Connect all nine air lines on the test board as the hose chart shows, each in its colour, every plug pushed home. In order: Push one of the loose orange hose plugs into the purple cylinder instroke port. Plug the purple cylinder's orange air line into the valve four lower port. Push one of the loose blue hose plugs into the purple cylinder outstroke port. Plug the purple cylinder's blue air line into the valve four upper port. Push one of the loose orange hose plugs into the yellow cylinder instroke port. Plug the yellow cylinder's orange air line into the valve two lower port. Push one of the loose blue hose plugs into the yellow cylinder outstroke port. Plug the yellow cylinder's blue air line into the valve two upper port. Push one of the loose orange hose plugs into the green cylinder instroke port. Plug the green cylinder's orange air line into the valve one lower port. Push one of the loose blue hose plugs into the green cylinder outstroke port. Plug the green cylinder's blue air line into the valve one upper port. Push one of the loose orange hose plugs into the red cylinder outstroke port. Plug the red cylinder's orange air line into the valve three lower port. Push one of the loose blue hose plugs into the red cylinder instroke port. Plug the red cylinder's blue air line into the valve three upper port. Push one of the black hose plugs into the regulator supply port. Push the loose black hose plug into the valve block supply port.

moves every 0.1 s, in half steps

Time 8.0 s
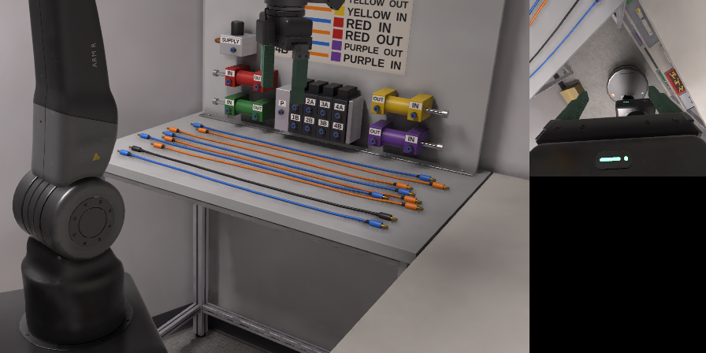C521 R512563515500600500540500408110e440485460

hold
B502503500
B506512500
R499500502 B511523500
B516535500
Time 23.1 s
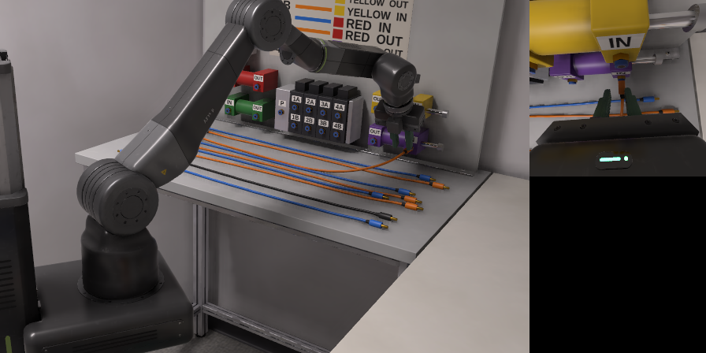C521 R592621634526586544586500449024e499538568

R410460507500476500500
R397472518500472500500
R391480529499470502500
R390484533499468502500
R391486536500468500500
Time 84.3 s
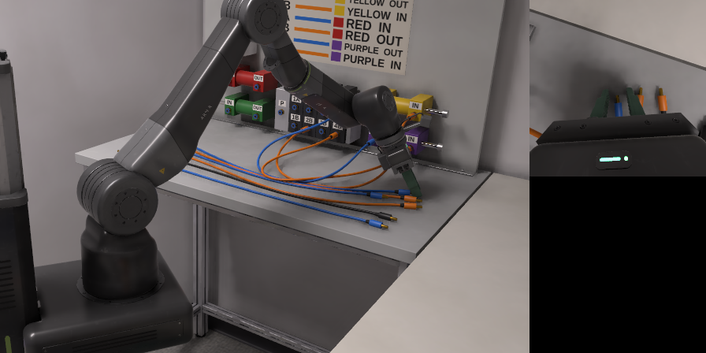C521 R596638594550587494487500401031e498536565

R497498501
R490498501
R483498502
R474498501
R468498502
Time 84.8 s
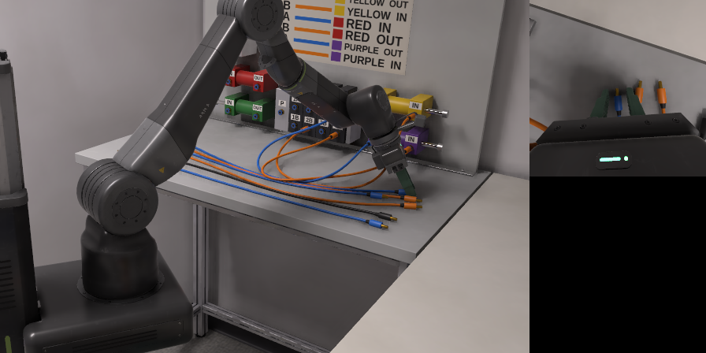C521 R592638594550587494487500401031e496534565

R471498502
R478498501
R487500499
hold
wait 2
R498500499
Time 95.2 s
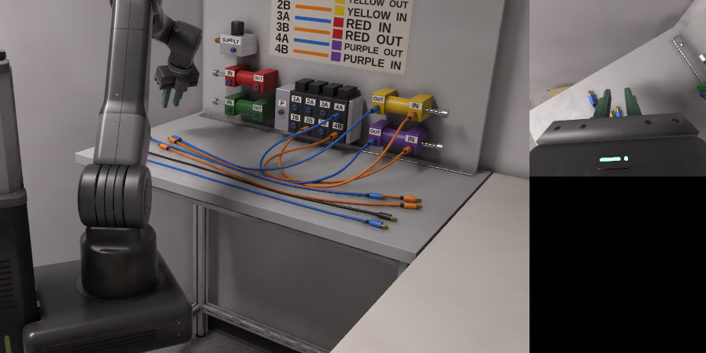C521 R438617694474587543585500552024e438527585

hold
R506522482500496500489
R509550468500494500500
R511566462502494501500
R508570467502494501500
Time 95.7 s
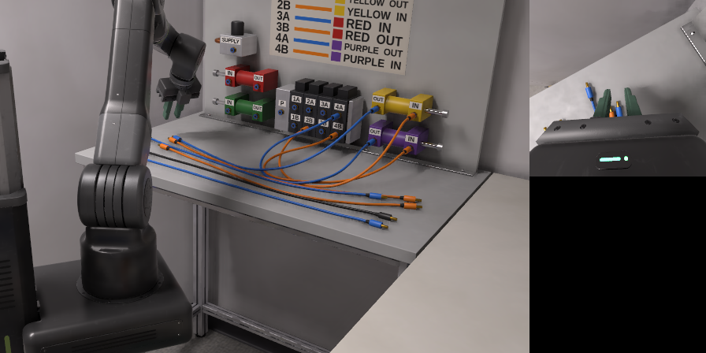C521 R440626689472586542583500555016e440528586

R505562480
R502548492
R502530497
R503516499
R511504502500504500500
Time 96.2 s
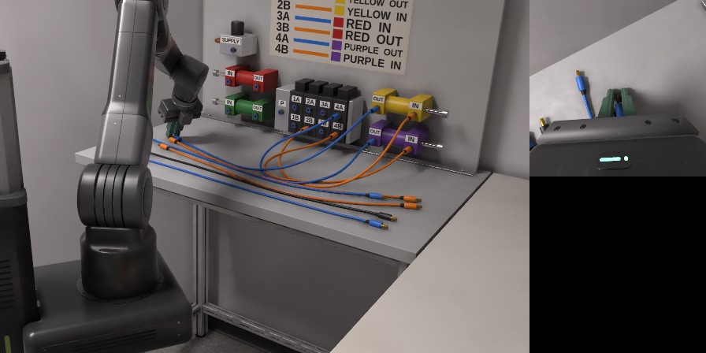C521 R441638687471586542582500557013e441531590

R519500507500506500500
R523498509500506500500
R521498508500506500518
R511500504
hold
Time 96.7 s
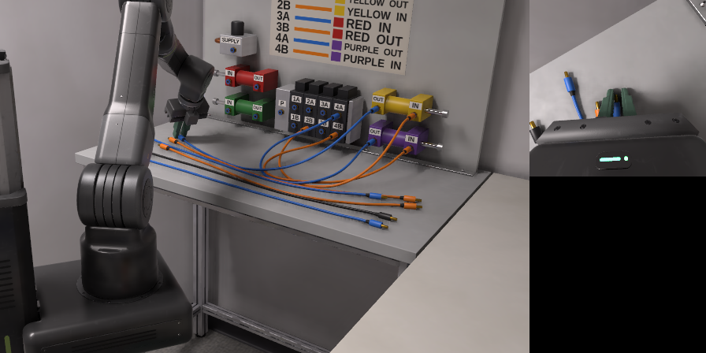C521 R445638689473586543585500552017e442532591

R501498498
hold
hold
hold
hold
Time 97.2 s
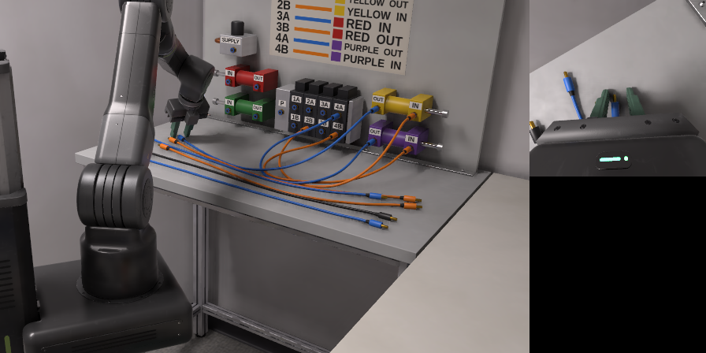C521 R446638689473586543585500552031e442532591

hold
R497498498
hold
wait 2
R506498485
R514498471
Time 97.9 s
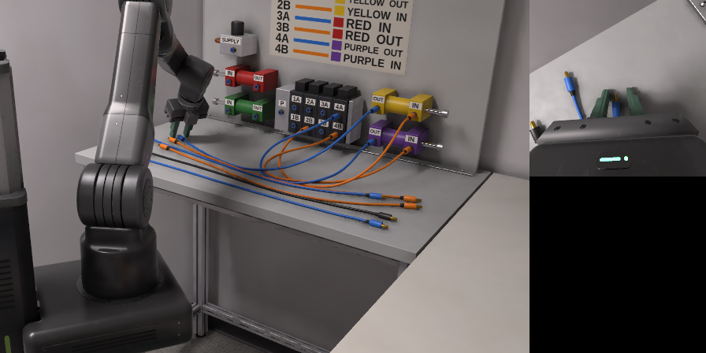C521 R446638688473586543585500552031e442531590

R516498465500502500500
R514498469
R508500479
hold
R499502497
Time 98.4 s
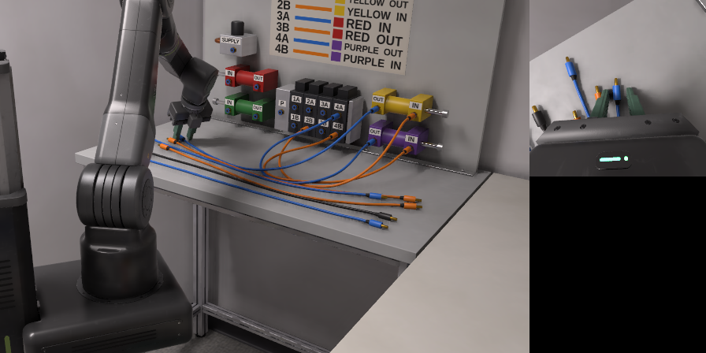C521 R449638682474586543586500552031e444528587

R498502499498500499469
hold
hold
hold
hold
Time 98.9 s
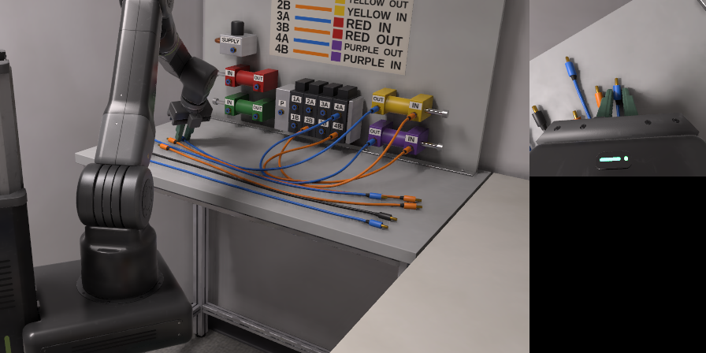C521 R448638682474587543586500552013e443529587

hold
R499498497
R501486498500502500500
R506468497500506500500
R522444490502514501500
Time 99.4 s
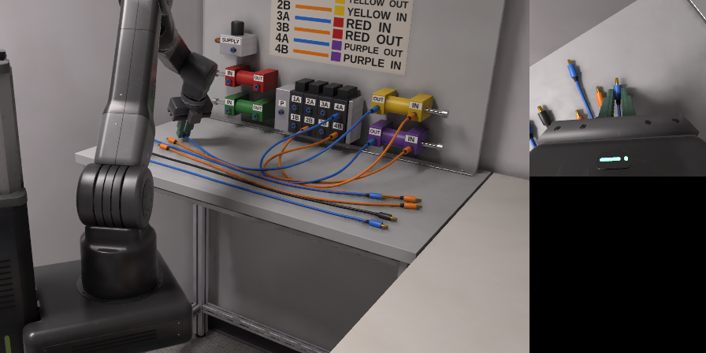C521 R449634682475587544587500549012e443527585

R539430481502524501500
R559430470500530500500
R575440463498536499500
R588454461500538500500
R593466460500538500500
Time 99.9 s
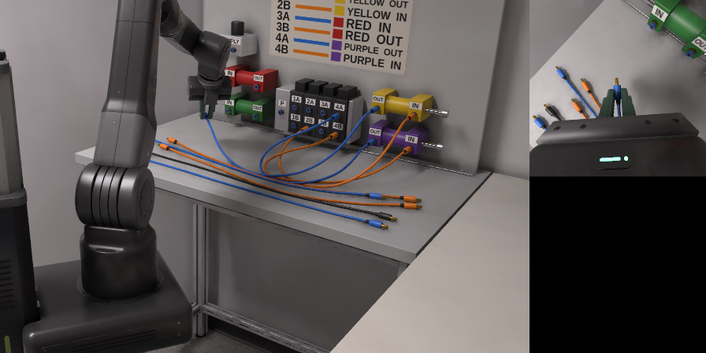C521 R469618673489586549598501520012e446519571

R597472462500538500500
R600478464499538497500
R604482466499538497500
R606488465500538500500
R607494468500538500500
